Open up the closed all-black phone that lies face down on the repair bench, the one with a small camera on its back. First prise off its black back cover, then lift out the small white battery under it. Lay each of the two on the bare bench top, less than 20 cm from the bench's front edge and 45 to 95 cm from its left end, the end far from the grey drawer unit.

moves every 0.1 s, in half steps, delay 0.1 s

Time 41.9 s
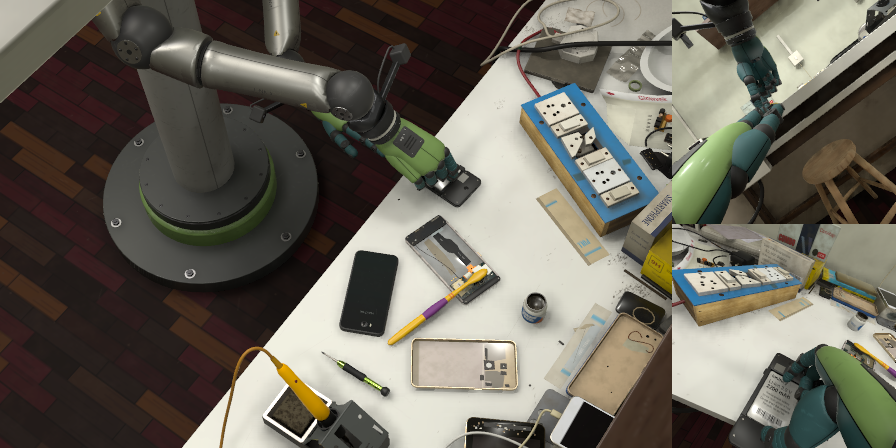C558 R517831484517595526580502440038t515509624i515582625m506544574r490540566l479539559e408778510 L490857506550572452448570550030t555396574i527357597m505346602r482355598l460377585e450798615

Ri500501500
Rt500504500
Rt499504500
Rt499504500
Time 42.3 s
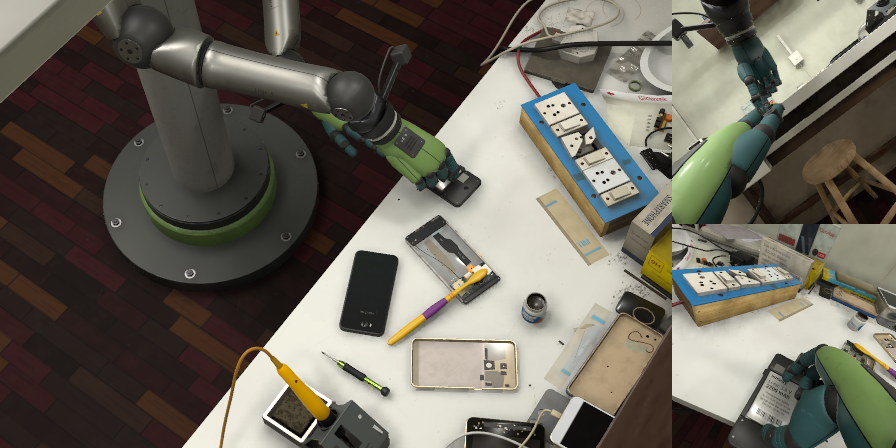C558 R517831484517595526580502440037t516511624i515583625m506544574r490540566l479539559e408778510 L490857506550572452448570550030t555396574i527357597m505346602r482355598l460377585e450798615

Rt499504500
Rt499504500
hold
Rt499504500
hold
Rt499500500i500499500
R502502499t500504499i501494500m500500499r500500499l500500499
Rt500507499i501492500m500500497r500500497l500500497
hold
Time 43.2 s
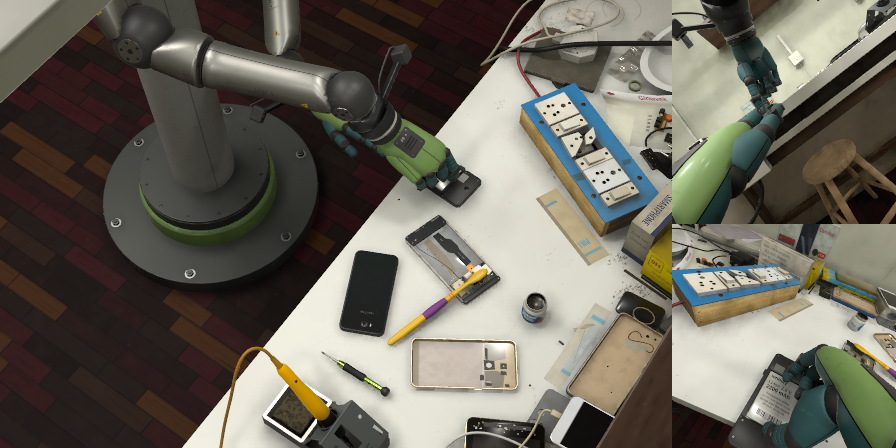C558 R517831483517595526580502440033t516515624i515581625m506544574r490540566l479539559e408778510 L490857506550572452448570550030t555396574i527357597m505346602r482355598l460377585e450798615

Rm500500497r500500497
Rm500500497r500500497l501500498
Rm500500497l501501498
Rm500500497r500500497l500501498
Rm500500497r500500497l500500498
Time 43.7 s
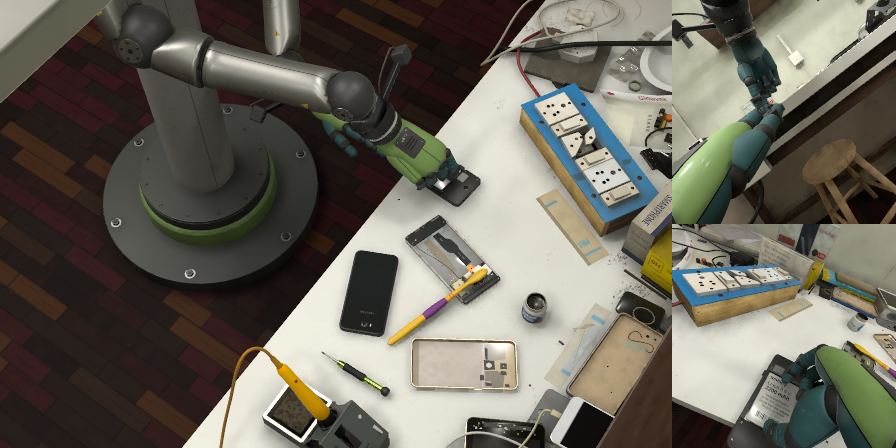C558 R518831483517595526580502440031t515516624i515580625m506544569r490540561l479540555e408778510 L490857506550572452448570550030t555396574i527357597m505346602r482355598l460377585e450798615

hold
Rm500500497r500501498l500501498
hold
Rt500504500m500501499
R500498500t500501500i500498500m500500503r500500502l501500502
Rt500495500i500503500m500500506r500499506l500499503
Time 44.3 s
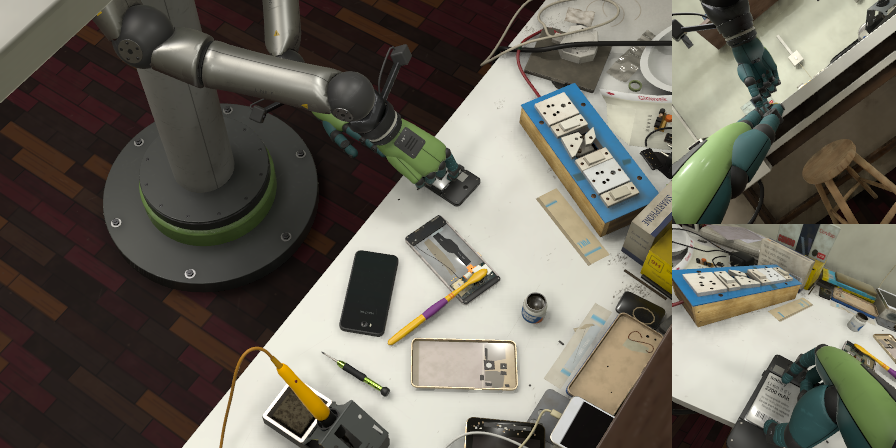C558 R518831483517595526580502440031t515516624i515580625m506544565r490541558l478541552e408778510 L490857506550572452448570550030t555396574i527357597m505346602r482355598l460377585e450798615

Rt500493500i500506500m500500506r500500505l501498506
Rt500493500m500500506r500500503
Rt500492500i500507500m500500505r500500502l500499504
Rt500497500i499504500r500500502
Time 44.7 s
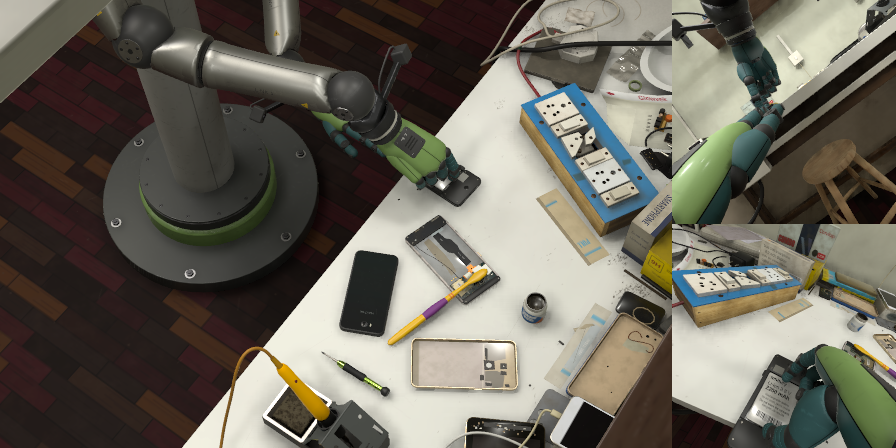C558 R518831484517595526580502440038t515510624i515584626m506544571r490540563l479539558e408778510 L490857506550572452448570550030t555396574i527357597m505346602r482355598l460377585e450798615

Rt500499500m500500501r500500502
hold
R500498500
R500496500i500500499
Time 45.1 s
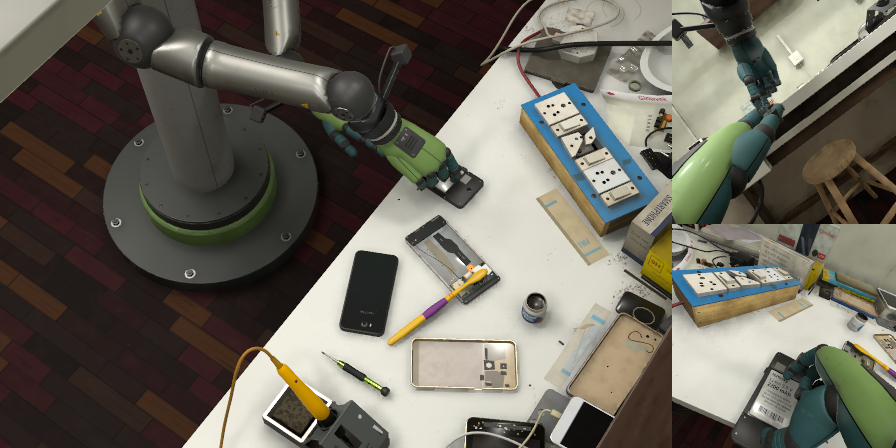C558 R518831484517595526580502440043t515508624i515587626m506544574r490540565l478539560e408778510 L490857506550572452448570550030t555396574i527357597m505346602r482355598l460377585e450798615

R500492500i500499500
R500492500
Ri500499500
R500498500
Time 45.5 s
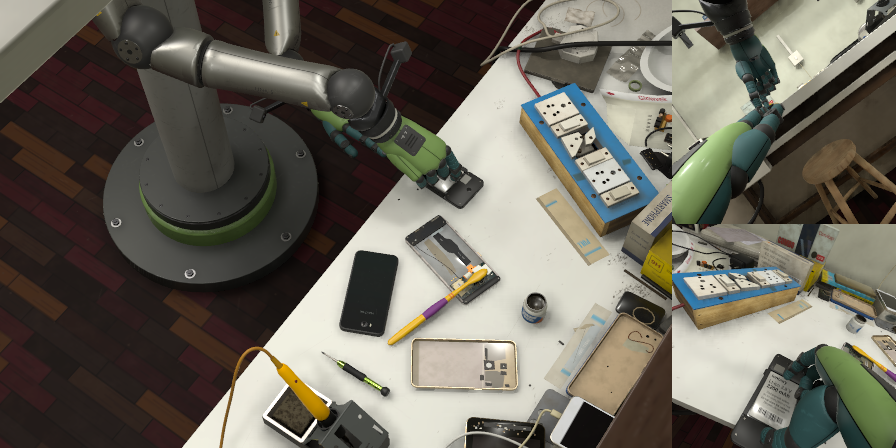C558 R518830483517595526580502440043t515508624i515586625m506544574r490540566l478539560e408778510 L490857506550572452448570550030t555396574i527357597m505346602r482355598l460377585e450798615

hold
hold
L503500497
L508502493
L510500491
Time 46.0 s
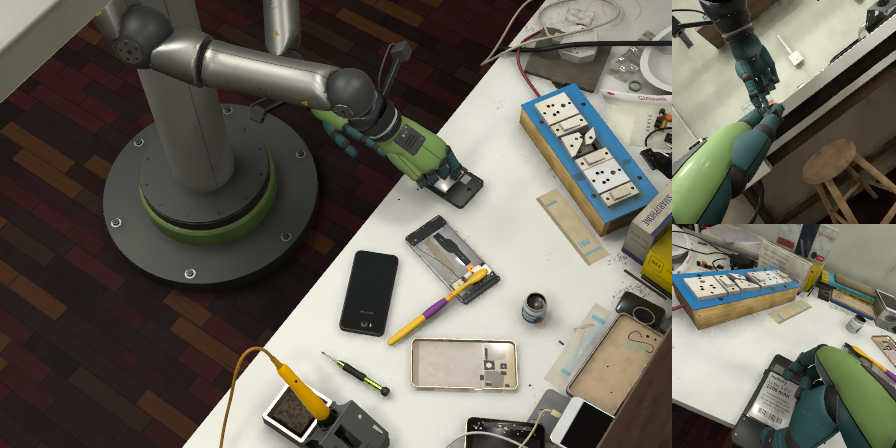C558 R518829483517595526580502440042t515508624i515586625m506544574r490540566l478539560e408778510 L491857505550572452448570550030t555396574i527357597m505346602r482355598l460377585e450798614

L510500491
L510500491
L508500491
L508500491
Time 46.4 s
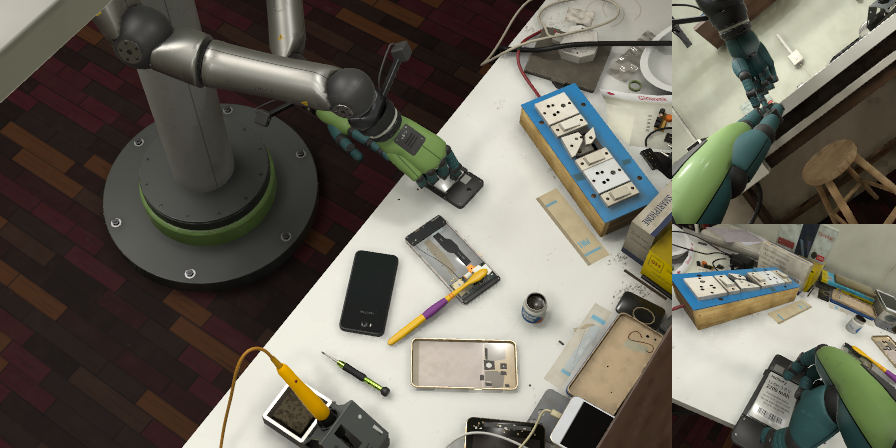C558 R518829483517595526580502440042t515508624i515586625m506544574r490540566l478539560e408778510 L493858504550572452448570550030t555396574i527357597m505346602r482355598l460377585e451797613

L510500493
hold
hold
L495500504
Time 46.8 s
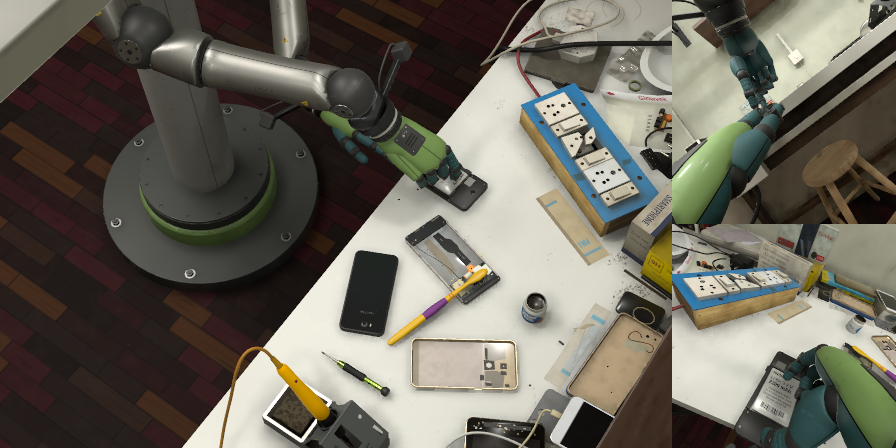C558 R518829483517595526580502440042t515508624i515586625m506544574r490540566l478539560e408778510 L495858502550572452448570550030t555396574i527357597m505346602r482355598l460377585e452797611

L492500507
hold
hold
L500500500
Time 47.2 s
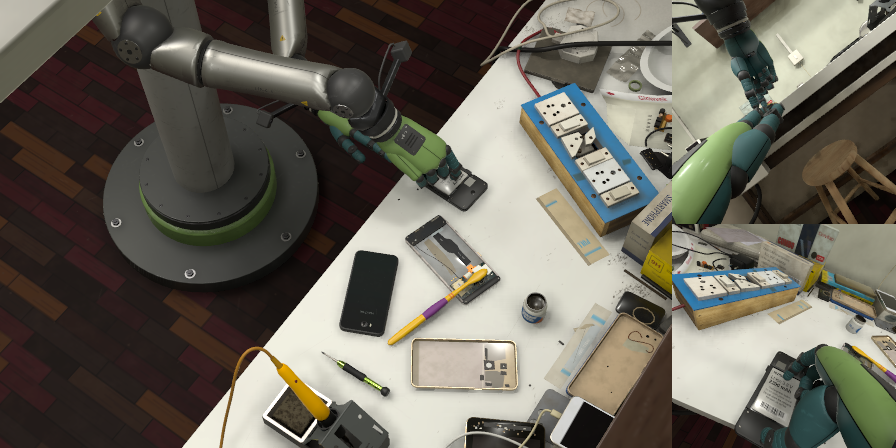C558 R518829484517595526580502440042t515508624i515586625m506544574r490540566l478539560e408778510 L493858503550572452448570550030t555396574i527357597m505346602r482355598l460377585e452797612

hold
hold
R507498494501498504500
R513496488504498505500
R511496488504498505500
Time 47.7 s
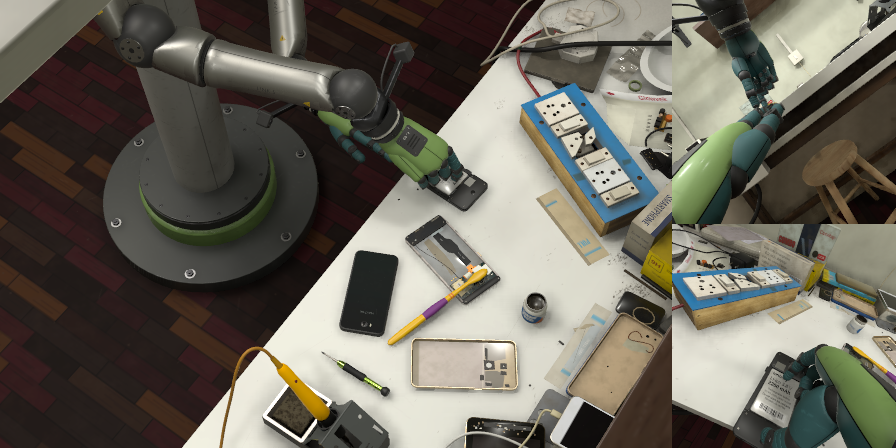C558 R519829482515595527580504440042t515508624i515586625m506544574r490540566l478539560e411775509 L493858503550572452448570550030t555396574i527357597m505346602r482355598l460377585e452797612

R505500494
R503500497
R502500499
hold
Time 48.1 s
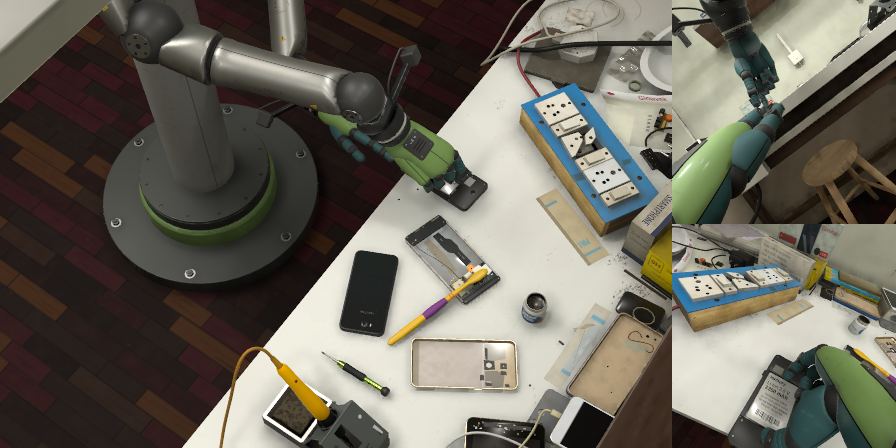C558 R520829481514595528580506441042t515508624i515586625m506544574r490540566l478539560e413773508 L493858503550572452448570550030t555396574i527357597m505346602r482355598l460377585e452797612

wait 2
R500504500
R501508502502498499500
R501510502
R500508500e498496492
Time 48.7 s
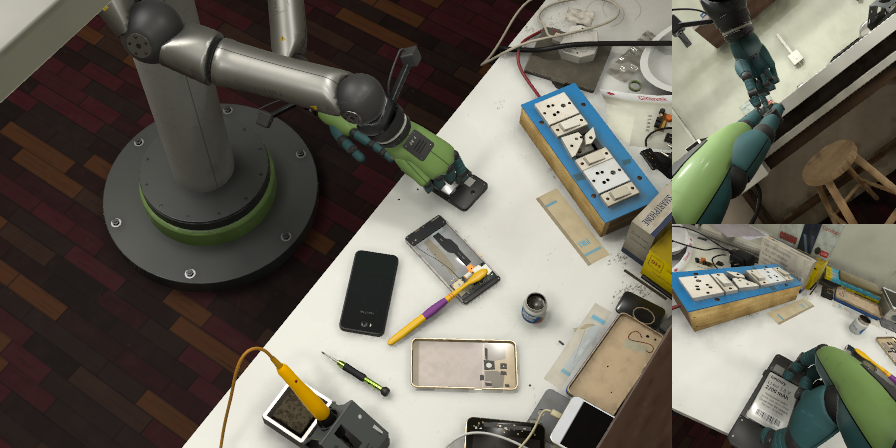C558 R520830482514595528581506441042t515508624i515586625m506544574r490540566l478539560e413773508 L493858503550572452448570550030t555396574i527357597m505346602r482355598l460377585e452797612

R500508500e497494488
R499510498e497496490
R500500500e501500502
R498500501i500501501
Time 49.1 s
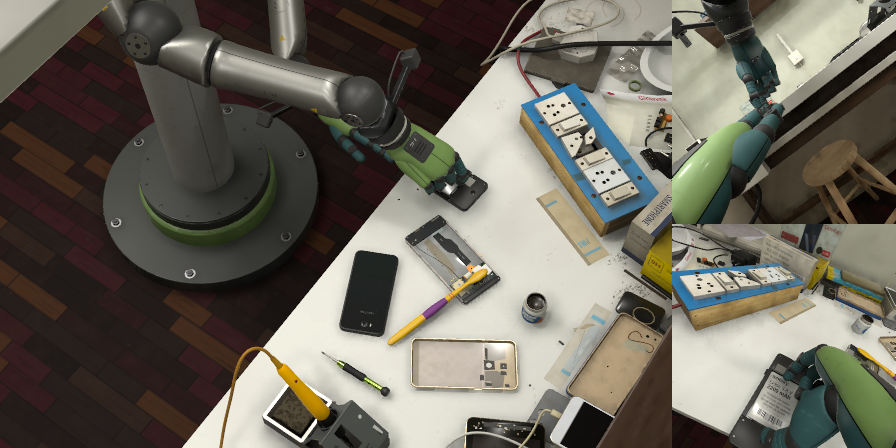C558 R520831482514595528581505442042t515508624i515584625m506544574r490540566l478539560e413772507 L493858503550572452448570550030t555396574i527357597m505346602r482355598l460377585e452797612

Ri500501501
hold
hold
hold
R496502499i500501499
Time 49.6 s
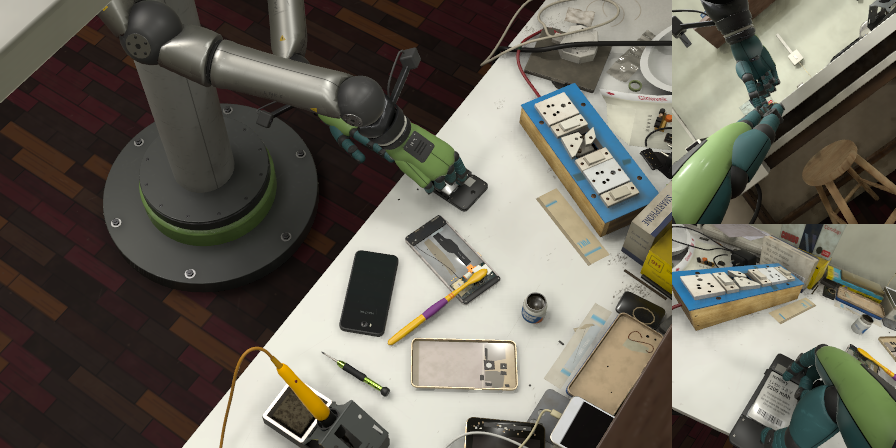C558 R520830482514595529581506442042t515508624i515585626m506544574r490540566l478539560e413773507 L493858503550572452448570550030t555396574i527357597m505346602r482355598l460377585e452797612

R494502500499500502500
hold
R499500502500500500500
R497500503
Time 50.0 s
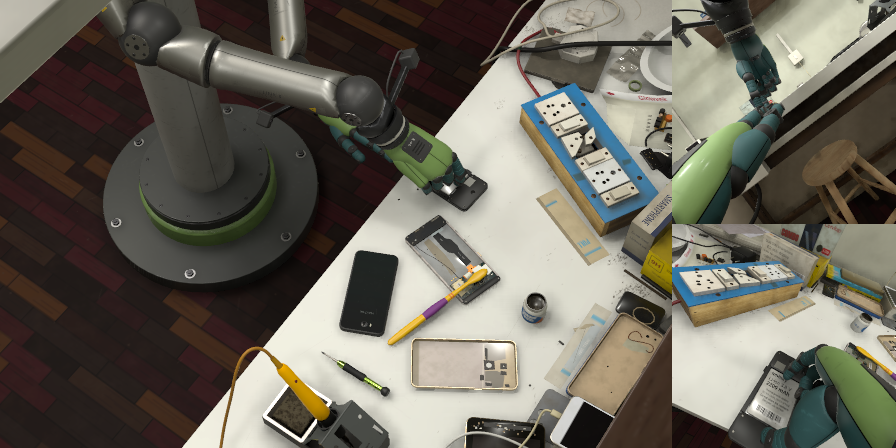C558 R519831482513595528581506442042t515508624i515586625m506544574r490540566l478539560e412773507 L493858503550572452448570550030t555396574i527357597m505346602r482355598l460377585e452797612

hold
R497500503i500499500
hold
R497500503
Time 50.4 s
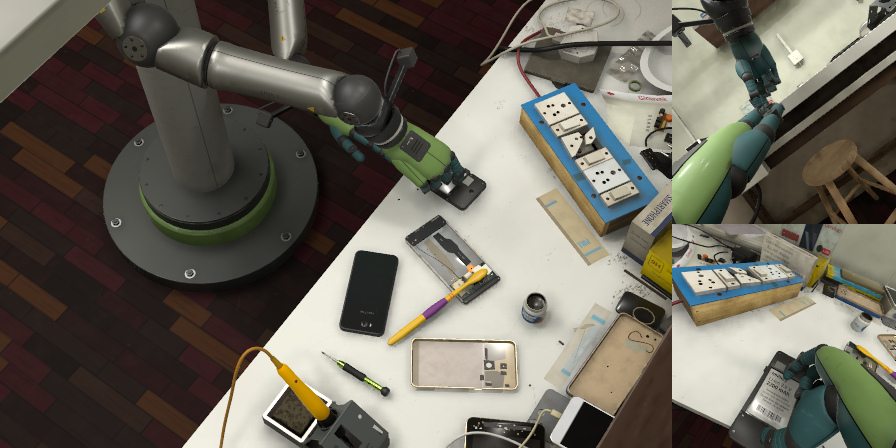C558 R518831482513595528581506442042t515508624i515586625m506544574r490540566l478539560e411774507 L493858503550572452448570550030t555396574i527357597m505346602r482355598l460377585e452797612

R497500503
hold
R497500503i500499501
hold
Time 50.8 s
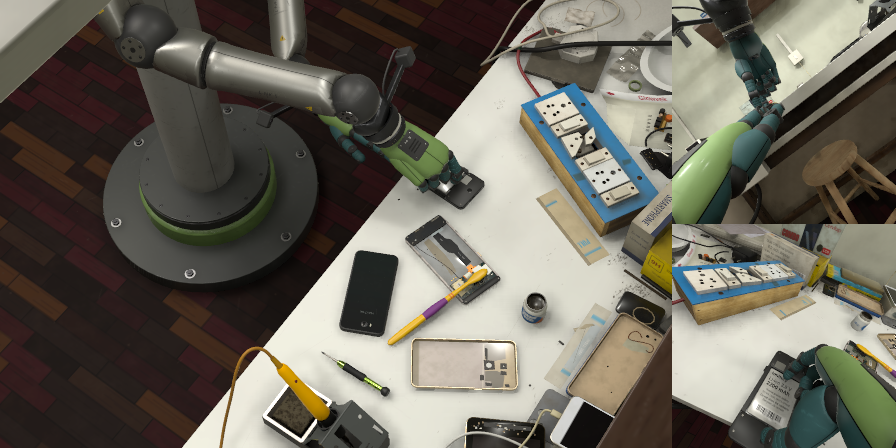C558 R518831483513595528581506442043t515508624i515586625m506544574r490540566l478539560e410775507 L493858503550572452448570550030t555396574i527357597m505346602r482355598l460377585e452797612

R497500503
R497502503i500497500
R497502503
R497502503i500496500
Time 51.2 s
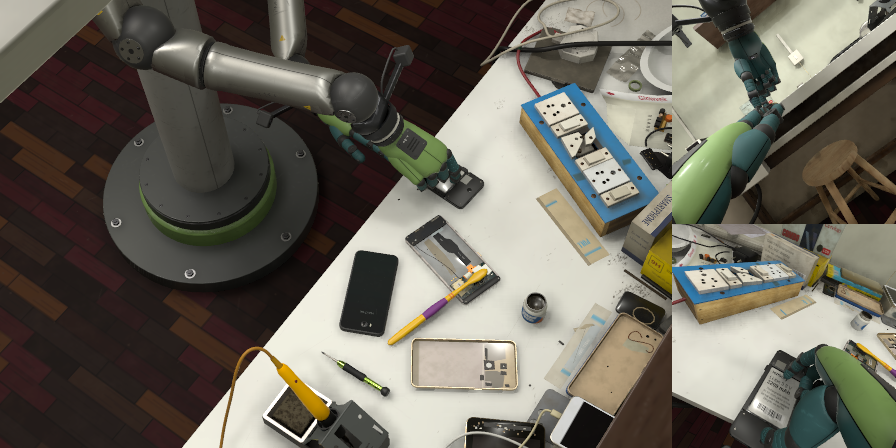C558 R517831483513595528581506442043t515508624i515588626m506544574r490540566l478539560e409776507 L493858503550572452448570550030t555396574i527357597m505346602r482355598l460377585e452797612

R497502503i500495500
R497502503i500494500 Lm499501501
Ri500493500
Ri501492500
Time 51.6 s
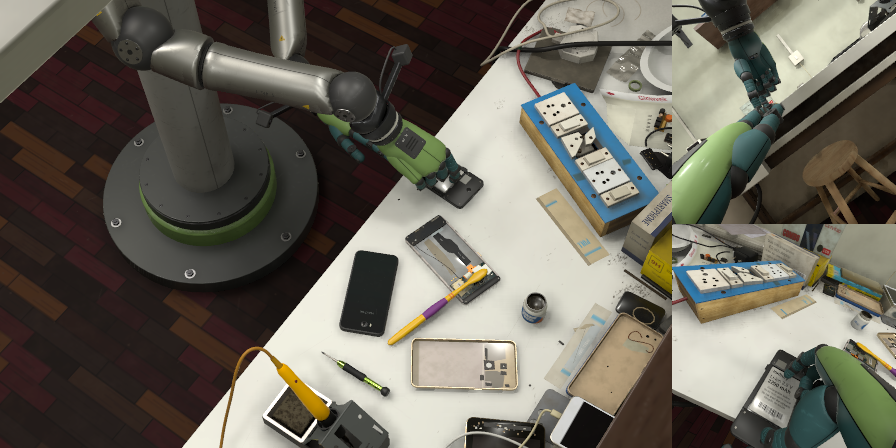C558 R516831484513595528581506442043t515508624i514588625m506544574r490540566l478539560e408776508 L493858503551571452449570549030t555396574i527357597m504347602r482355598l460377585e452797612

hold
Ri501492500
R500498500
Ri501492500
R500496500i501491500
R500496500 Lm501500500
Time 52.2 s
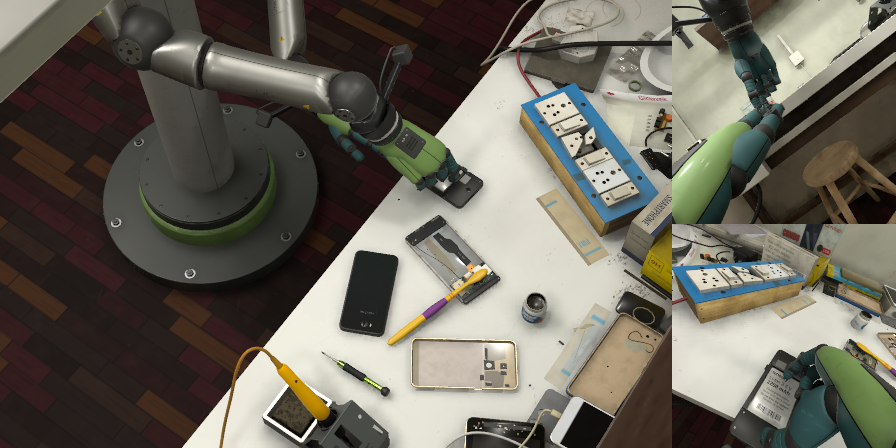C558 R517831484513595528581506441043t515508624i515587625m506544574r490540566l478539560e409776508 L493857503551571451449570549029t555396574i527357597m504347602r482355598l460377585e452797612

R500496500i500491500
R499496502i500491500
hold
Ri501491500
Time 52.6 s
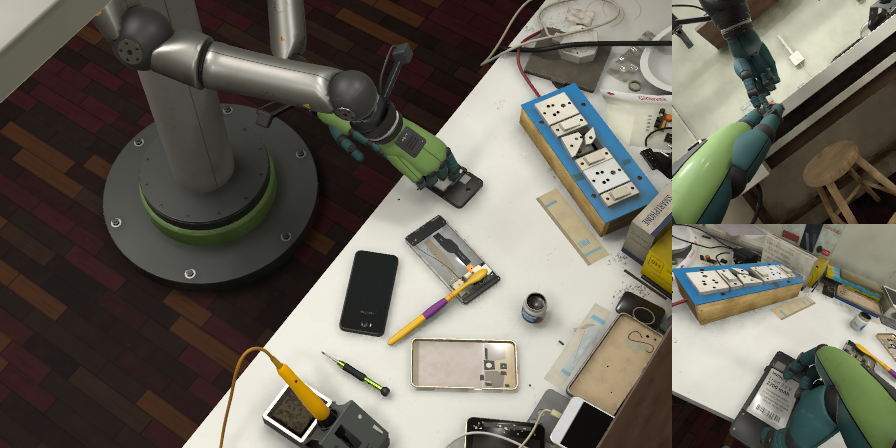C558 R517830484513595528581506441043t515508624i515587625m506544574r490540566l478539560e409776507 L493858503551571451449570549029t555396574i527357597m504347602r482355598l460377585e452797612

hold
Ri501490500
R500500500
R503500497499500498500
R507502496499502498500 Lm500499500
R507504496499502498500
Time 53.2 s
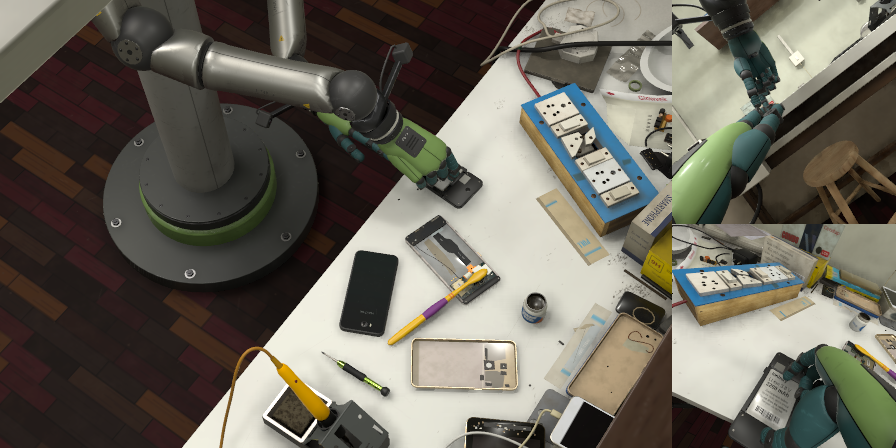C558 R517830483514595527581505441041t515508624i515584625m506544574r490540566l478539560e409776507 L493858503551571451449570549029t555396574i527357597m504347602r482355598l460377585e452797612

R507504496499502496500
R504504499i500496500 L496500501m500501501
R501504502i500498500 L492500507m500502502
R497502503i500499500 L488500510m500501501
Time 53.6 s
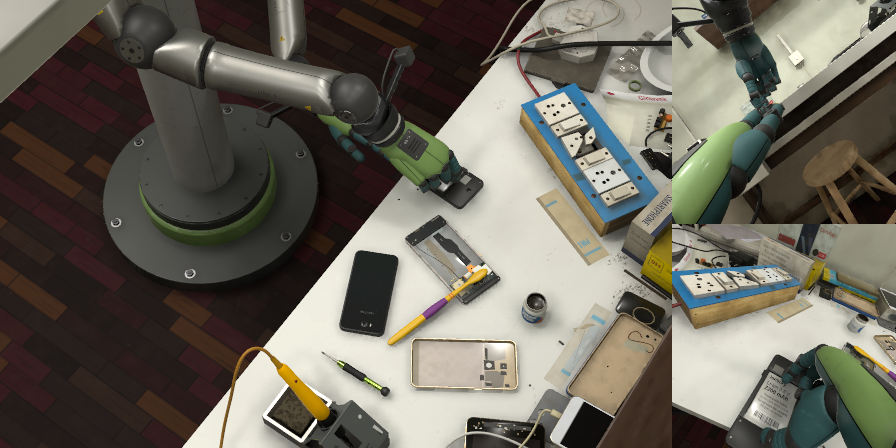C558 R518831482516595527580503440039t515508624i515579625m506544574r490540566l478539560e409776508 L493858504551571452448570549029t555396574i527357597m504347603r482355598l460377585e451797613

R495500504i500503500 L488500510m500499498
R495500504i500504500 L490502509m500499498
R495500504i500505500 L495502506
R497502503i500504500 L499500502
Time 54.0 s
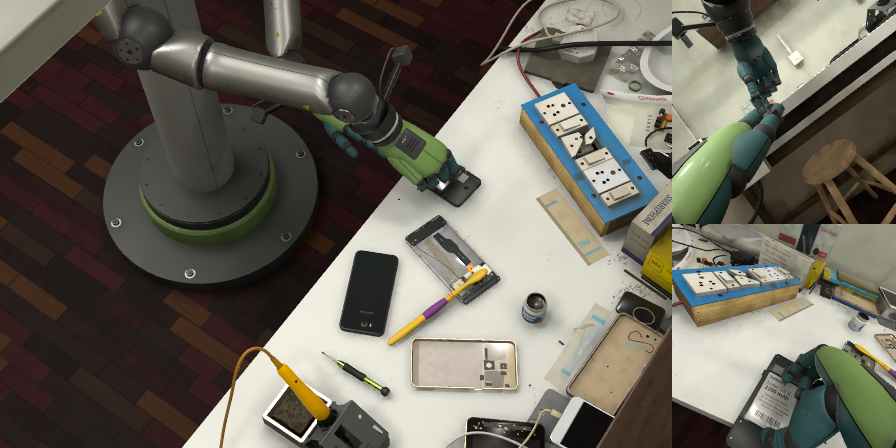C558 R517831483516595527580503440040t515508624i515581625m506544574r490540566l478539560e408777508 L491858505550572452448570550029t555396574i527357597m504347602r482355598l460377585e450798615

R497502503
hold
hold
hold
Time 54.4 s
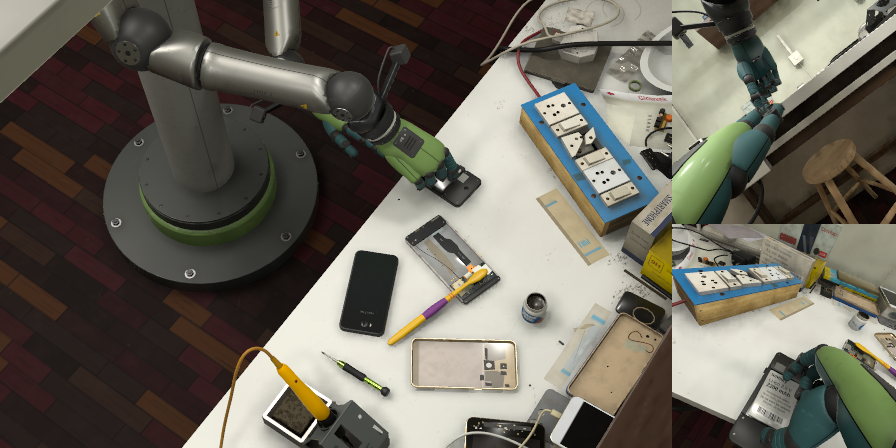C558 R517831484516595527580503440042t515508624i515585625m506544574r490540566l478539560e407777508 L490857506550572452448570550029t555396574i527357597m504347602r482355598l460377585e450798615

Rt500503500i500498500
R501500498t500512500i500489500m500500498r500500499l501500498
R503500497t501523498i501478498m500500497r500500497l501500497
Rt501526496i502474496m500500497
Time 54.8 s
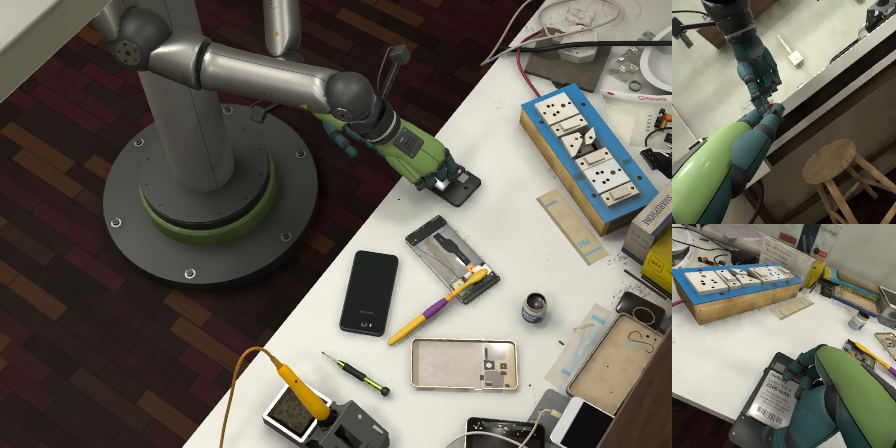C558 R517831483516595527580503440037t515511624i515583626m506544574r490540565l479539559e408777508 L490858506550572452448570550029t555396574i527357597m504347602r482355598l460377585e450798615

Rt500496500i500504500m500500502r500500502l500500501
Rt500495500i500505500r500500502
Ri500506500
R500500500i500506500r500500501l500500501
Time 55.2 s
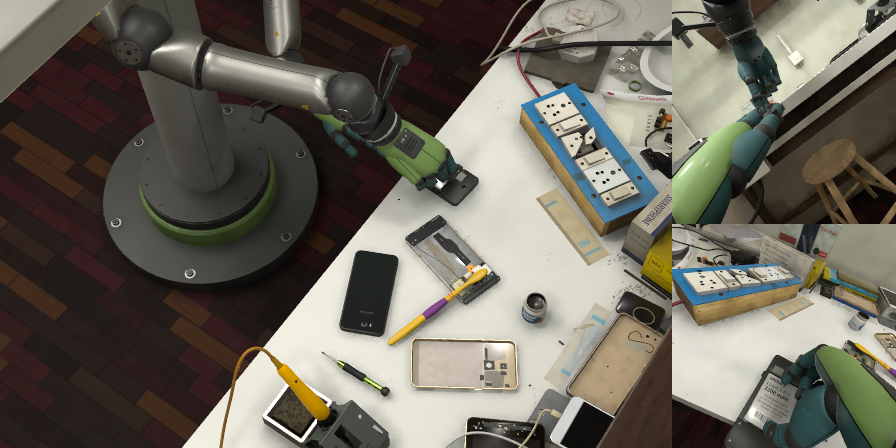C558 R517831483516595527580503440034t515513625i515580626m506544574r490540565l479539559e408777508 L490858506550572452448570550029t555396574i527357597m504347602r482355598l460377585e450798615

Rt500499500i500504499
Rt500501500
hold
Ri500501500
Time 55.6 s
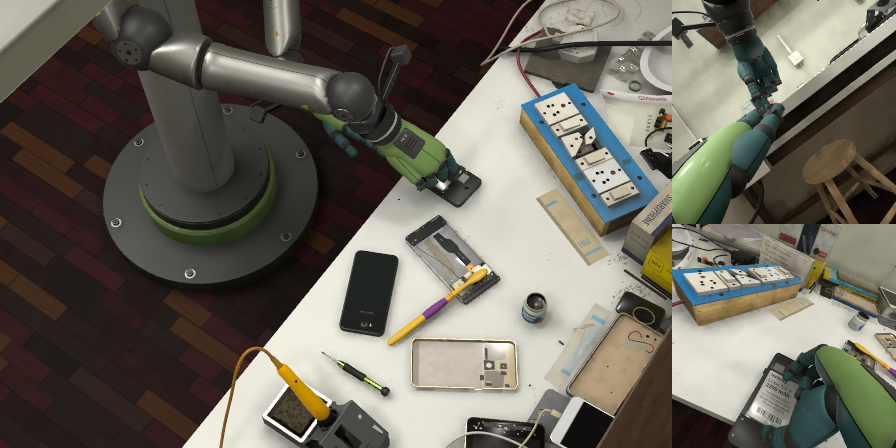C558 R517831483516595527580503440039t515510625i515584625m506544574r490540566l479539559e408777508 L490858506550572452448570550029t555396574i527357597m504347602r482355598l460377585e450798615

Ri499500500
R500500500499500498500
R500500500498500499500i500498501
hold
R500502500
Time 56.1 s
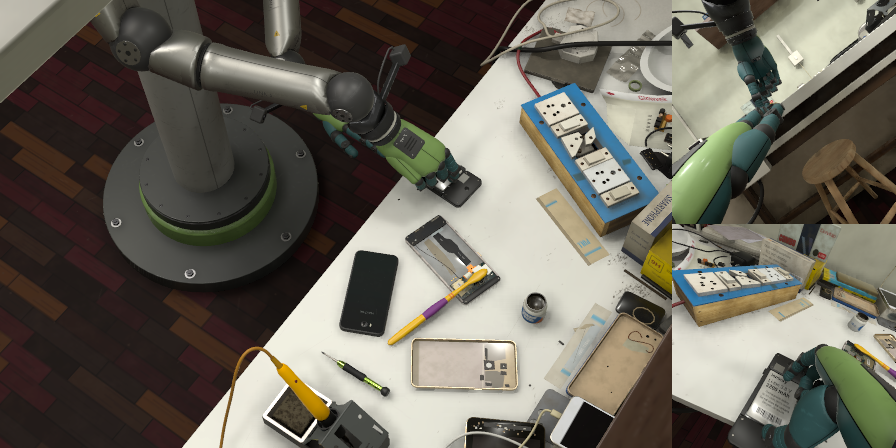C558 R517831483517595526580502440038t515511625i515584625m506544574r490540566l479539560e408777508 L490858506550572452448570550029t555396574i527357597m504347602r482355598l460377585e450798615

Ri500499500
hold
Rt500502500i500498500
R502502499t500504500i500496500
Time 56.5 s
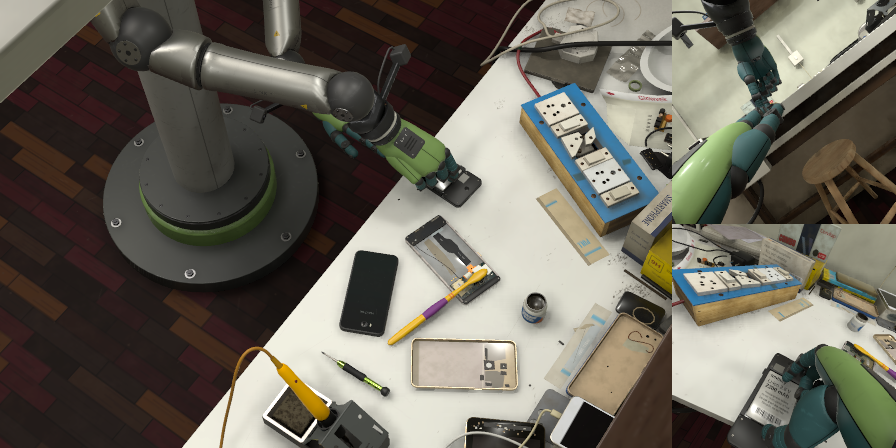C558 R517831483517595526580502440037t515511625i515583626m506544574r490540566l479539560e408777508 L490858506550572452448570550029t555396574i527357597m504347602r482355598l460377585e450798615

hold
R501500498i500501500
R501500498t499504500
Rt499504500
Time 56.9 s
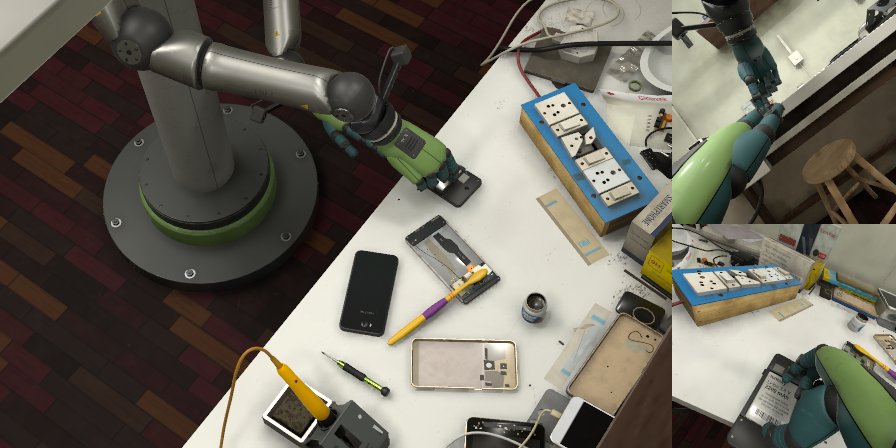C558 R517831483517595526580502440034t516514625i515582626m506544574r490540566l479539560e408777508 L490858506550572452448570550029t555396574i527357597m504347602r482355598l460377585e450798615

Rt500503500i501495500m500500499
Rt500505499i501491499m500500497r500500497l500500498
Rt500506499l501500497
Ri500493499m500500497
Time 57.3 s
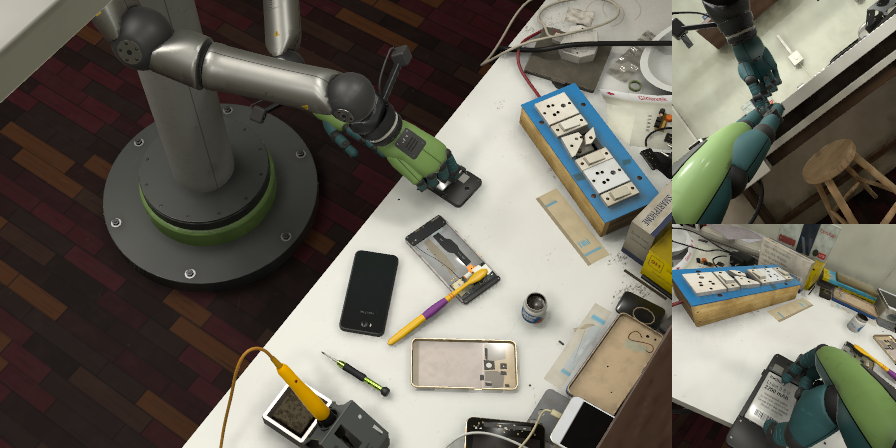C558 R518831483517595526580502440031t515516625i516580626m506544573r490540565l479539559e408777508 L490858506550572452448570550029t555396574i527357597m504347602r482355598l460377585e450798615

Rm500500497r500500497l501501497
Rm500500497
R500496500m500500497r500500497l500500498
R500492500m500500497r499500497l500500498
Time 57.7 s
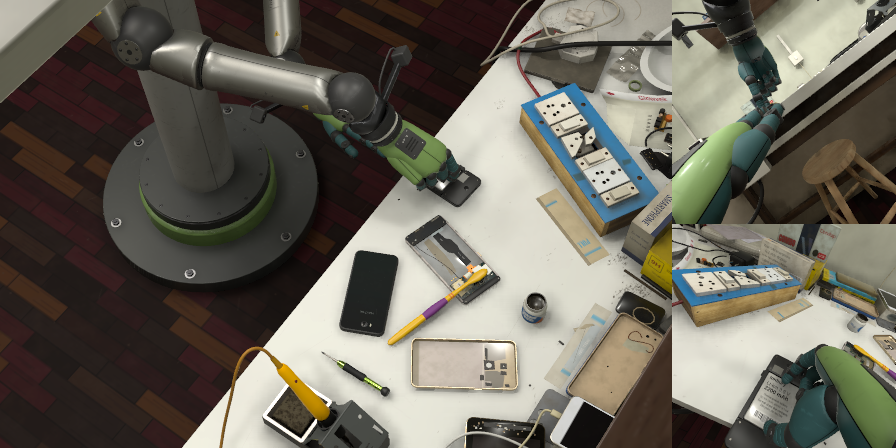C558 R518831483517595526580502440031t515515624i515579625m506544569r491540561l479540555e408777508 L490858506550572452448570550029t555396574i527357597m504347602r482355598l460377585e450798615

R500484500
R500478500m500500497r500501498l500501498
R500484500
R500494500
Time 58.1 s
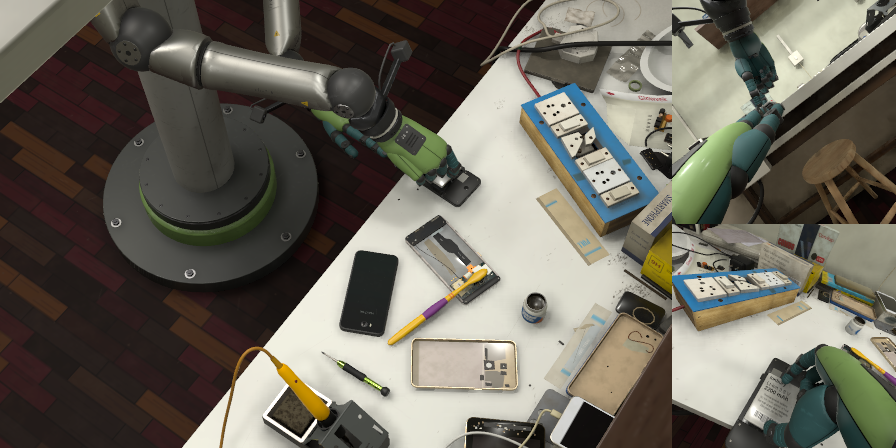C558 R518827483517595526580502440032t515515624i515579625m506544566r490540558l479540553e408777508 L490858506550572452448570550029t555396574i527357597m504347602r482355598l460377585e450798615

R500498500r499501499l500501499
hold
R503498503
R517494516 L497500503
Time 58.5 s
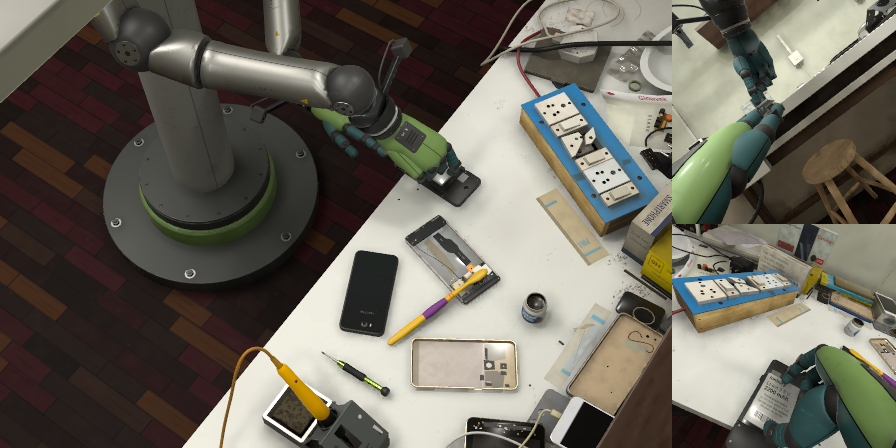C558 R518827483517595526580502440032t515515624i515579625m506544565r490541557l478541552e408777508 L490858506550572452448570550029t555396574i527357597m504347602r482355598l460377585e450798615

R534490532 L495498504
R544492543e536478508 L493496506
R548500549e537468499 L493496506
R548504549e540464503 L493498504
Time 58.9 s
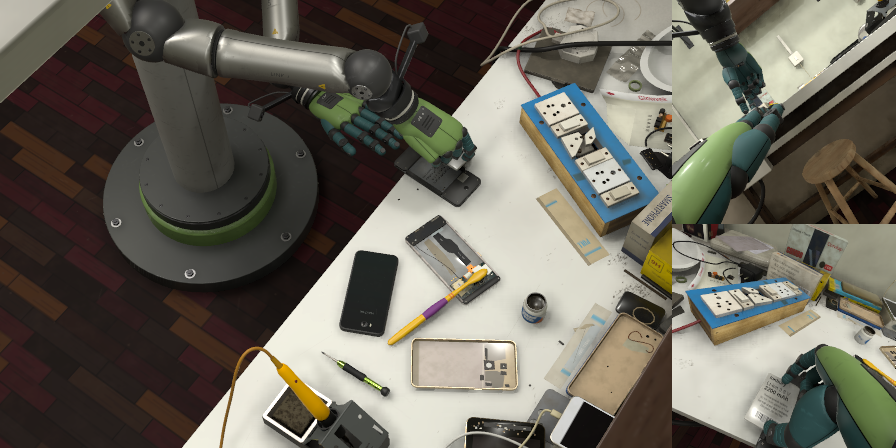C558 R525826490517595526580502440032t515515624i515579625m506544565r490541557l478541552e413774510 L489857507550572452448570550029t555396574i527357597m504347602r482355598l460377585e450798617

R545506545e542462508 L493498504
R532516530e534470509 L493496504
R517526514e523478508 L493496504
R506526505e514486504 L493496504
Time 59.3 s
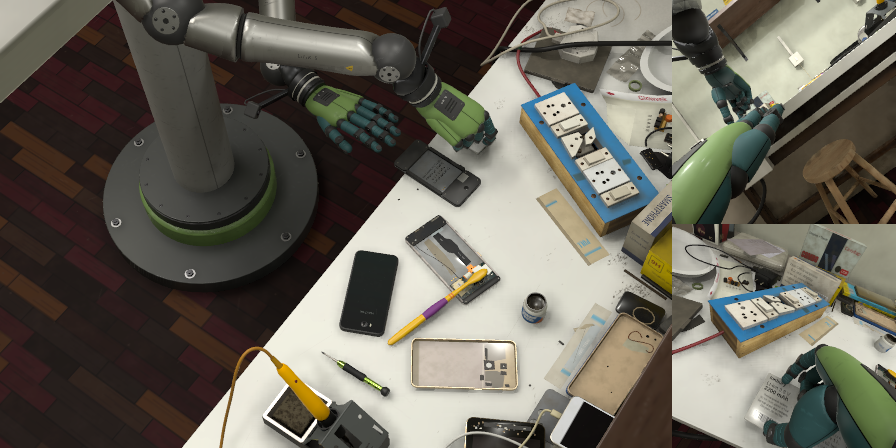C558 R533829499517595526580502440032t515515624i515579625m506544565r490541557l478541552e423765511 L488856508550572452448570550029t555396574i527357597m504347602r482355598l460377585e448799619

R501518502e507492502 L495498506
R500510500 L497498503
hold
L500500500
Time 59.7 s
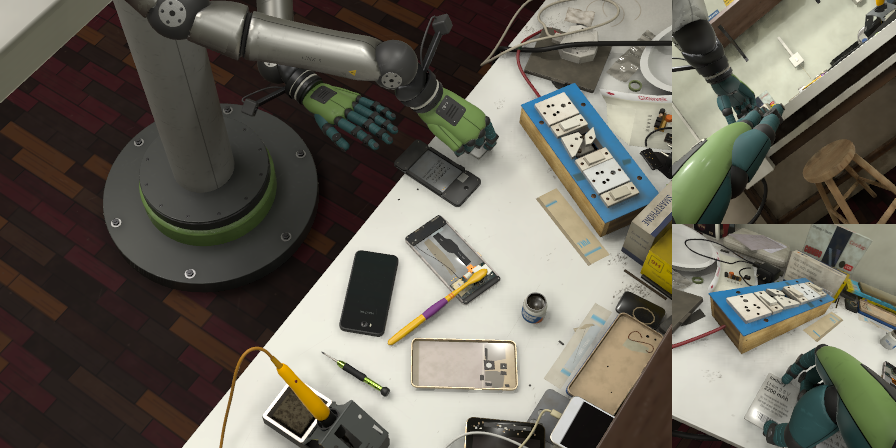C558 R534832499517595526580502440032t515515624i515579625m506544565r490542557l478541552e424764512 L487856508550572452448570550029t555396574i527357597m504347602r482355598l460377585e448799620

hold
Rm500501500r500501500
Rt500503500i500497500m500500502r500500501l501500501
Rt500497500i500503500m500500506r500500504l501498503
Rt500492500i500507500m500500506r500498508l501498506
Rt500491500i500508500m500500506r500499507l500499503
Rt500494500m500500505l500500502
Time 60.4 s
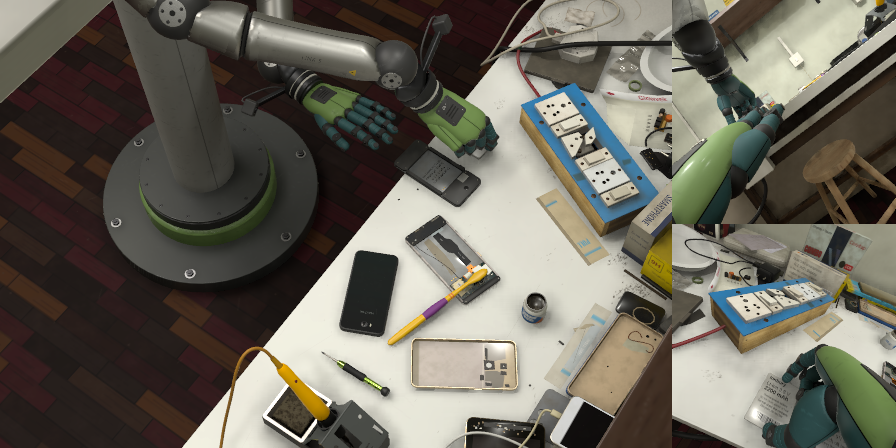C558 R534832499517595526580502440038t515511624i515583625m506544570r490540563l479539556e424764512 L487856508550572452448570550029t555396574i527357597m504347602r482355598l460377585e448799620

Ri500502500r500500502l500500502
Rl500500502
hold
Rl500500501
R500492500
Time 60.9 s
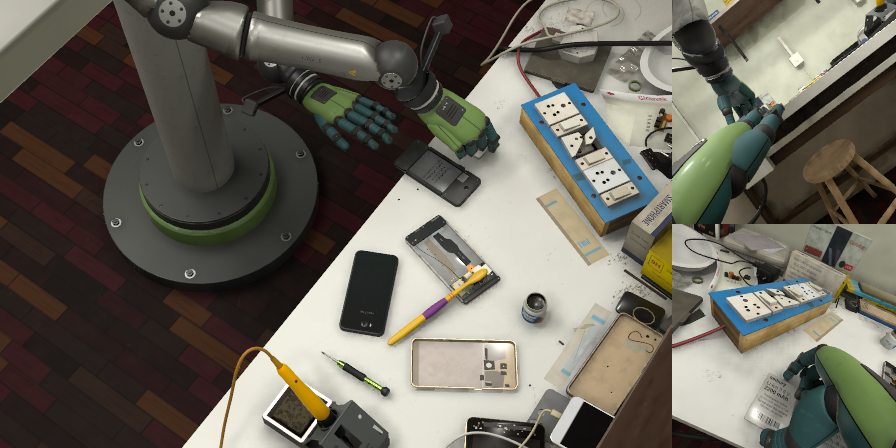C558 R534832499517595526580502440044t515507624i515587625m506544574r490540566l478540559e424764512 L487856508550572452448570550029t555396574i527357597m504347602r482355598l460377585e448799620

R498456499e483496463
R488422493e468486432
R458430477496496499500e440498418
R427456463489492499500e416514420
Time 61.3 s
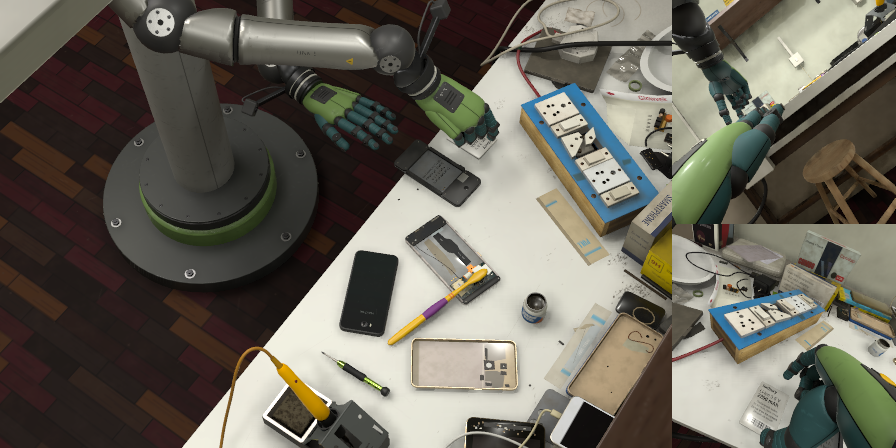C558 R532821497517595525580501440044t515507624i515587625m506544574r490540566l478540559e420763504 L487856508550572452448570550029t555396574i527357597m504347602r482355598l460377585e448799620

R411472453487490500500e404520430
R411478451487488500500e406520444
R409478447485490498500e405512447
R410480449485490498500
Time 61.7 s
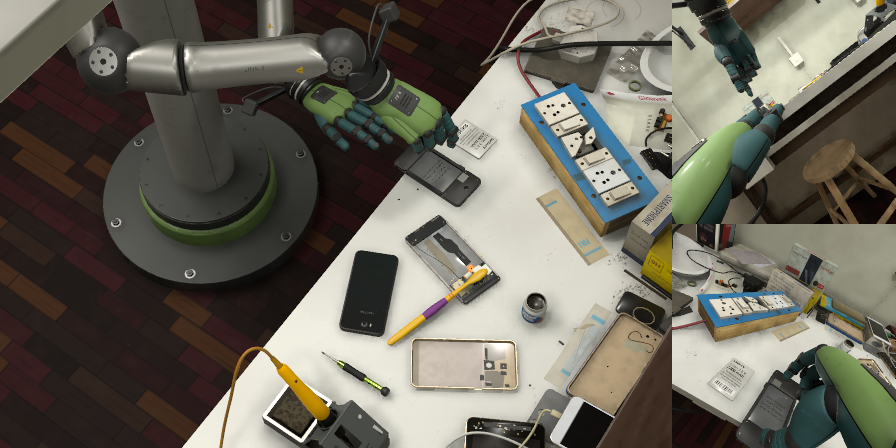C558 R511814485518597514585493447044t515507624i515587625m506544574r490540566l478540559e396767486 L487856508550572452448570550029t555396574i527357597m504347602r482355598l460377585e448799620

R408482450485490500500
R410480449487490500500
R410480449487490500500
R410478449487490498500 L500498500502500501500
